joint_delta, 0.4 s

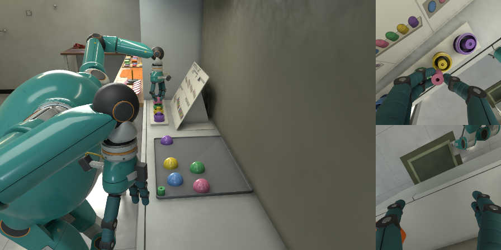R joints -28 81 82 124 -72 115 135, 250 -480 168, 0 0 -100, 36 93 0, 126, tips 0 -75 146, 12 74 147, -12 74 147. L joints 86 126 -71 107 -65 79 -128, 350 529 104, -1 -5 -100, -66 -75 5, 12, tips 0 16 145, 12 -13 147, -12 -14 146. Torso joints 393. Base. Camera 301 -908 543, 14 91 -38, 99 -14 2

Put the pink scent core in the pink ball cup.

R500501502499501502501500i500500500m500500500 L504481433313514512339488t500493498i500507498m500506498 T499 B500500500
